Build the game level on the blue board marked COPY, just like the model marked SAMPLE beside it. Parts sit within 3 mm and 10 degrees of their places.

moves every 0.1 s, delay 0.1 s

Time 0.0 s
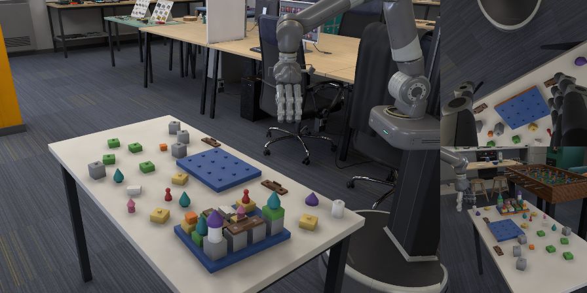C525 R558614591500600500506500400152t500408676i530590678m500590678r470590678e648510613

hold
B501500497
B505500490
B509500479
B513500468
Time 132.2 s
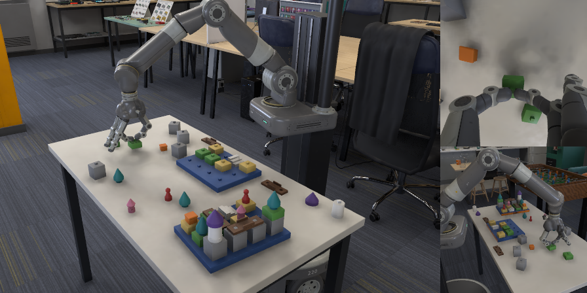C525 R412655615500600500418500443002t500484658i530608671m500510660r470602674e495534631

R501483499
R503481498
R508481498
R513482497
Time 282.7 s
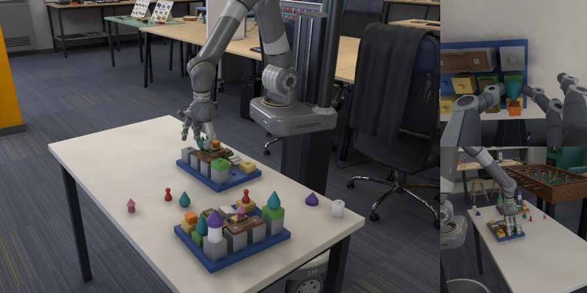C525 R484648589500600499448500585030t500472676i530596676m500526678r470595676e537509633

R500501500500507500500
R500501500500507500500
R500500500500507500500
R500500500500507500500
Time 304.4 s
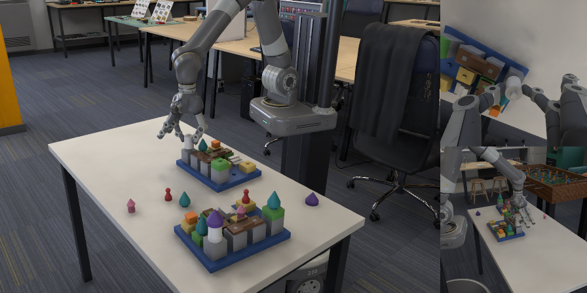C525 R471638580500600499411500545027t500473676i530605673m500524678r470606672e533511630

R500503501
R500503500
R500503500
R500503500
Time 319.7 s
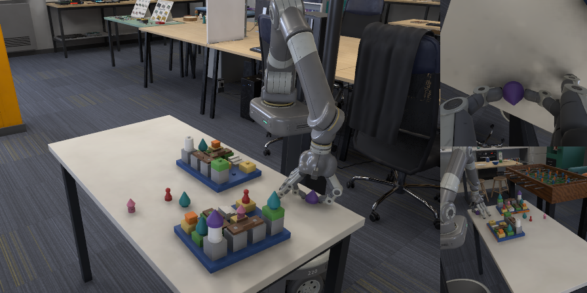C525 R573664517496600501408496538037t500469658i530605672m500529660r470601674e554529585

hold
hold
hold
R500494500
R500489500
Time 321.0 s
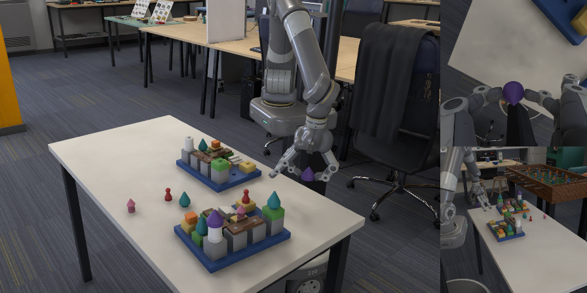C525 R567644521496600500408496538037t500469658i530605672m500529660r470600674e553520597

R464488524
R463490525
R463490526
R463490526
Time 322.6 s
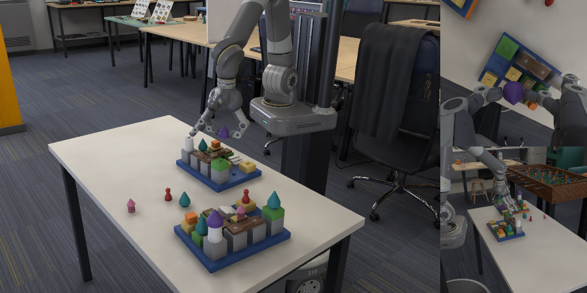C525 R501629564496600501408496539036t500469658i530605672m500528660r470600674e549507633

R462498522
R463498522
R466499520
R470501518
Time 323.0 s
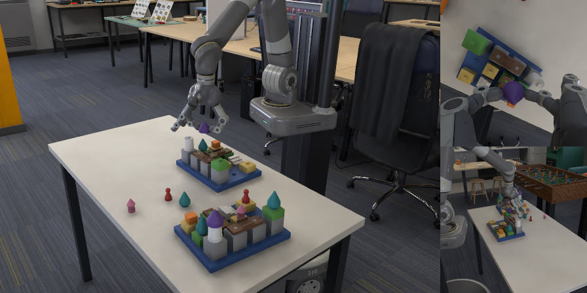C525 R484628573496600501408496539036t500469658i530605672m500528660r470600674e545507633

R475504515
R479506513
R486510509
R490512506
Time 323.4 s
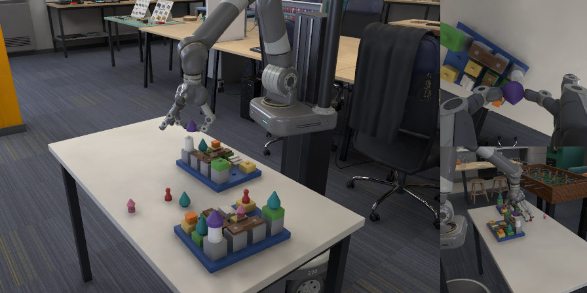C525 R474630580496600501408496539036t500469658i530605672m500528660r470600674e540508633

R495510503
R498508502
R500504501
R500501500
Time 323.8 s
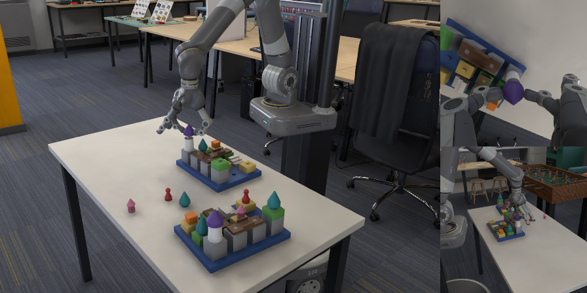C525 R472634581496600501408496539036t500469658i530605672m500528660r470600674e537509631

hold
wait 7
R500500499
R499501498
R499501498
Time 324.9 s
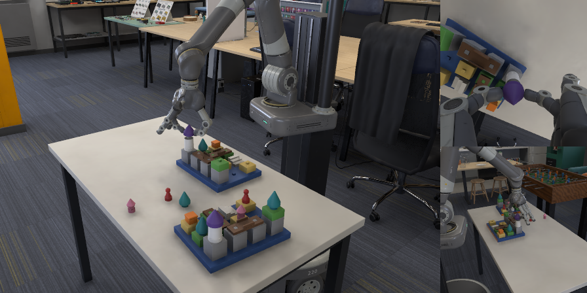C525 R471634581496600501408496539036t500469658i530605672m500528660r470600674e537509631

R499501498
hold
hold
hold
hold
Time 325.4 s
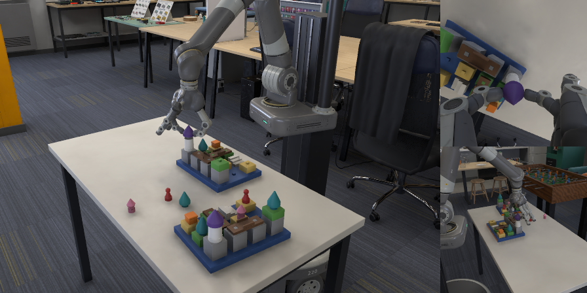C525 R471635580496600501408496539036t500469658i530605672m500528660r470600674e536510631

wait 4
R500501500
hold
hold
R500501500
R500502500
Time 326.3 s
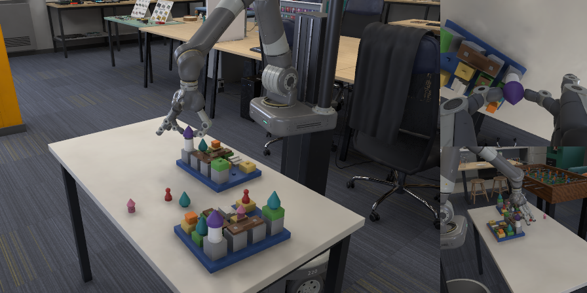C525 R471635580496600501408496539036t500469658i530605672m500528660r470600674e536510630

R500502500
R500503501
R500503501
R500500500
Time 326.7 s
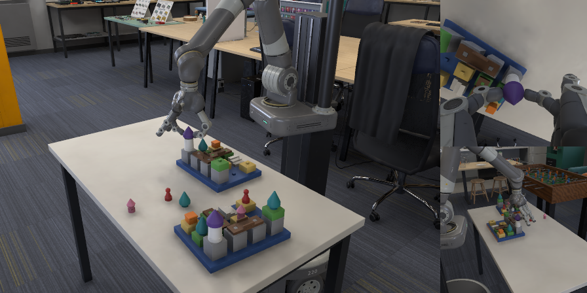C525 R471636580496600501408496539036t500469657i530605672m500529660r470600674e536510630

hold
hold
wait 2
Rt500505498m500493499
hold
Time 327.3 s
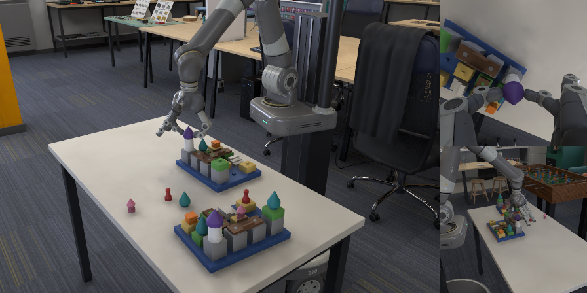C525 R471636580496600501408496539036t500469657i530605672m500529660r470600674e536510630

R500500501500499500500
R500500501500497500500
R500501500500496500500
R500501500500496500500
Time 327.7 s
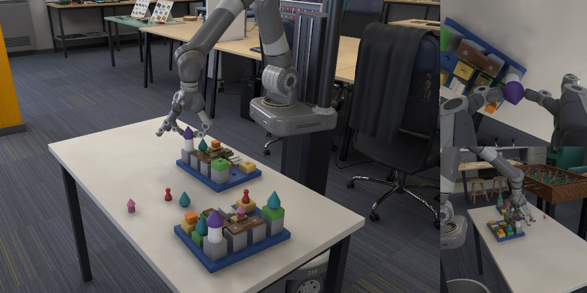C525 R471636580496600501407496536036t500469657i530605672m500529661r470600674e536510630

R500500500500497500500m500492497
R500500500500497500500
R500501500500497500500
hold
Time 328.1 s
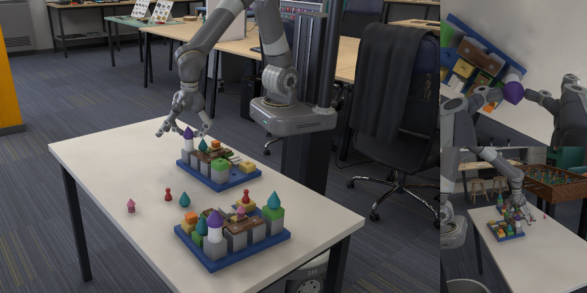C525 R471636580496600501405496531036t500469657i530605672m500529661r470600674e536510630

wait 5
Rm500489496
R500500500500497502500t500506498m500488495
R501500500501495503500
R501500500501494502500
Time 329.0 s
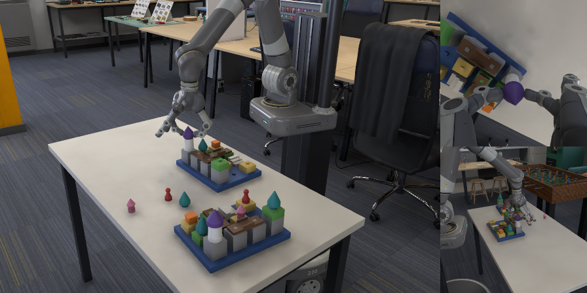C525 R471636580495600501404495529036t500469657i530605672m500529660r470600674e536510631

R500500500500494501500
R500500500500494500500
R500500500500494500500
R500501500500494500500
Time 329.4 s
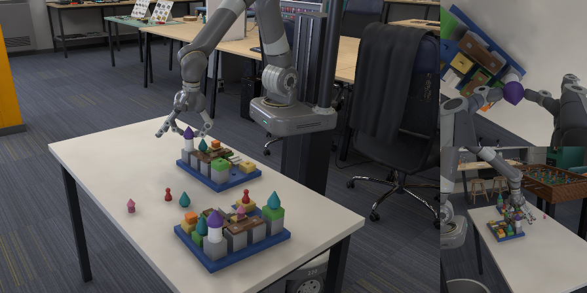C525 R471636580493600501402493520036t500469657i530605672m500529660r470600674e537509631

R500500501500494500500
R500500501500494500500
R500501500500495500500
hold
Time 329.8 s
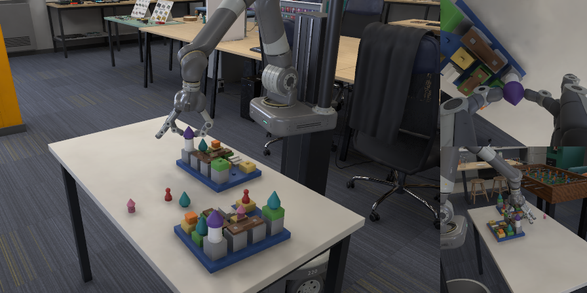C525 R471636580492600500401493511036t500469657i530605672m500529660r470600674e537509632

R500500500
hold
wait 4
R500500500500499500500
R499501500500497500500
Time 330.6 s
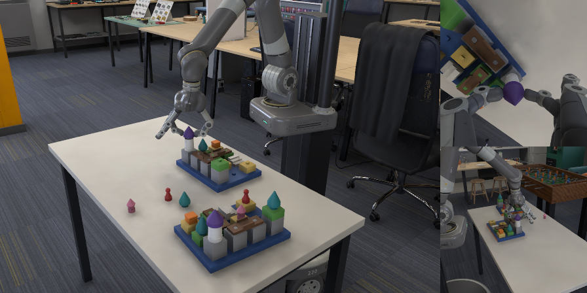C525 R471636580492600500401493508036t500469657i530605672m500529660r470600674e537509632

R499500501500494500500
R499500501500493500500
R500501500500494500500
R500501500500494500500
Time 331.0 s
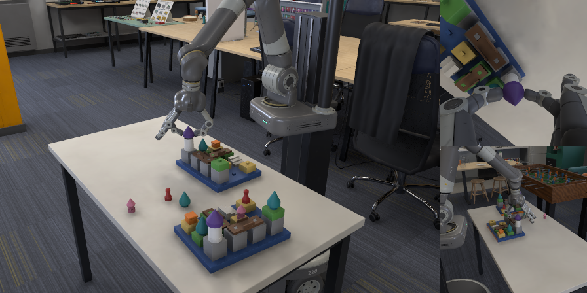C525 R471636580492600499400492500036t500469657i530605672m500529660r470600674e537509632

R500500500500493500500
R500500500500493500500
R500500500500494500500
R500500500500494500500
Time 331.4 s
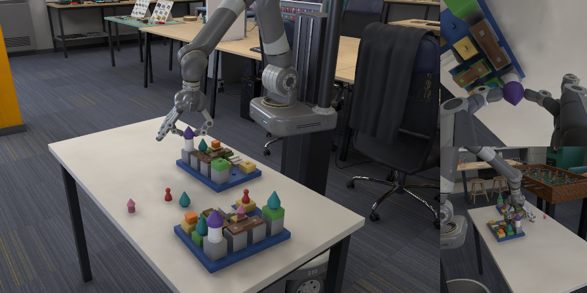C525 R471636580492600499401492490036t500469657i530605672m500529660r470600674e537509632

R500501500500494500500
R500501501500494500500
R499500501500494500500
R499500500500494500500
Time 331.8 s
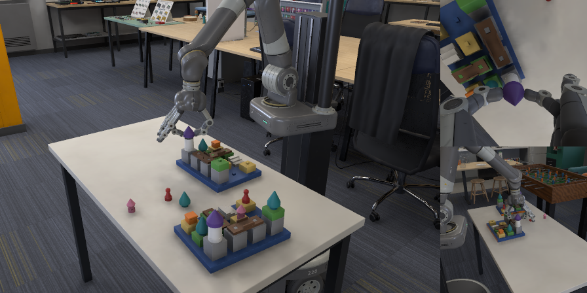C525 R471636580493600498402492480036t500469657i530605672m500529660r470600674e537509633

R500500500500494500500
R500501500
hold
R500500500
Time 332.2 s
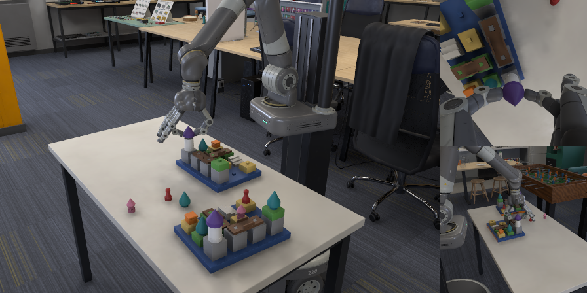C525 R471636580493600498404492474036t500469657i530605672m500529660r470600674e537509633

hold
hold
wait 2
R500500500500499500500
R499500500500497500500
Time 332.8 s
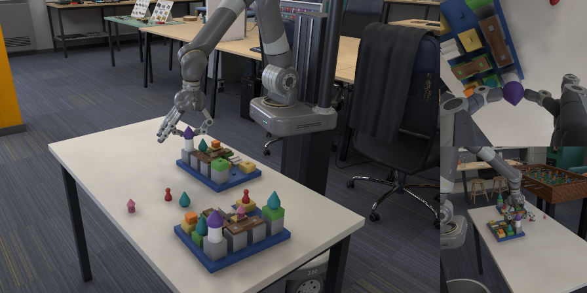C525 R471636580493600498404492474036t500469657i530605672m500529660r470600674e537509633

R499501500500494500500
R500501500500493500500
R500500500500494500500
R499500500500494500500
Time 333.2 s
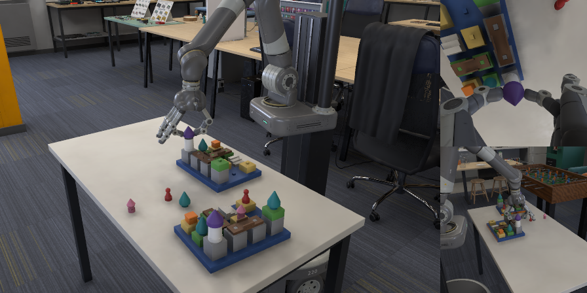C525 R471636580493600497406492466036t500469657i530605672m500529660r470600674e537509633

R499500500500494500500
R500500501500494500500
R500501500500493500500
R500501500500493500500
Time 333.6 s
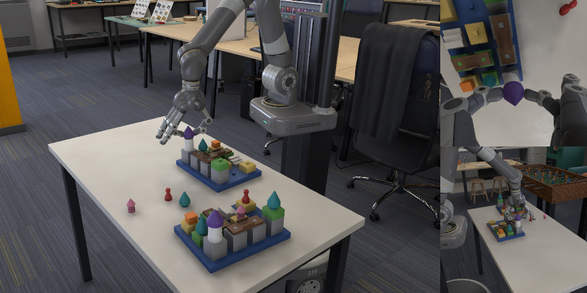C525 R471636580493600496410492457036t500469657i530605672m500529660r470600674e537509634

R500500500500494500500
R500500500500494500500
R500500500500494500500
R500501500500494500500
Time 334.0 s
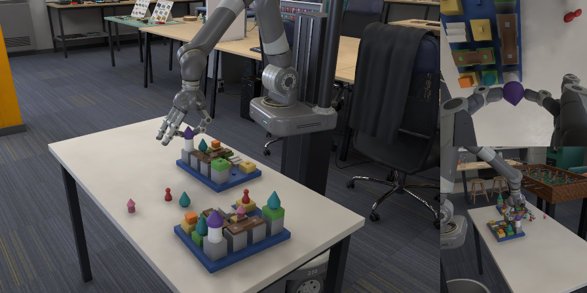C525 R471636580494600496415492448036t500469657i530605672m500529660r470600674e537509634

R500501501500494500500
R500500501t500505499m500488495
hold
hold
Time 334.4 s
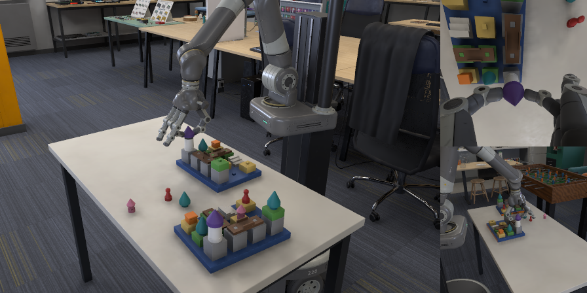C525 R471636580494600495419492443036t500469657i530605672m500528660r470600674e537509634

hold
hold
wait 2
R500501500500499500500
R500501499500496500500
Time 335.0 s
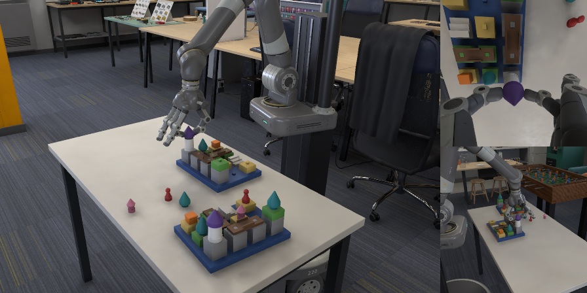C525 R471636580494600495419492443036t500469658i530605672m500528660r470600674e537509634

R500500499500494500500
R500500499500494500500
R499500500500494500500
R499500500500494500500
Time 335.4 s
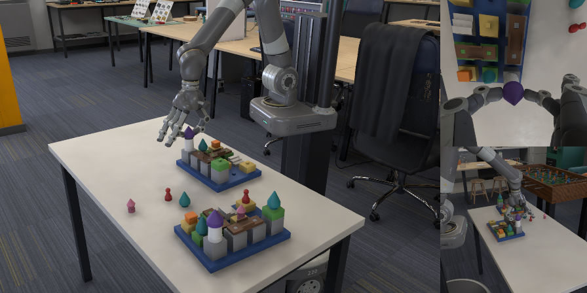C525 R471636580494600495424492436036t500469658i530605672m500528660r470600674e536509635

R500500500500494500500
R500501500500493500500
R500500500500493500500
R500500500500494500500
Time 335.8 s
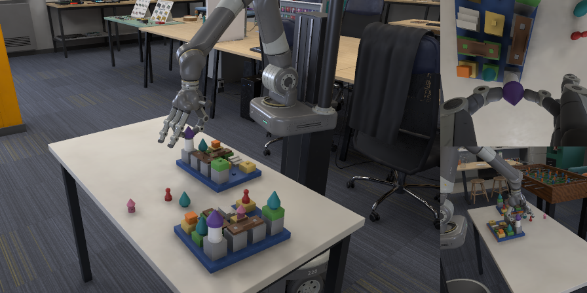C525 R471636580495600495431492428036t500469658i530605672m500528660r470600674e536509635

R500501500500494500500
R500500500500494500500
R500500500500494500500
hold
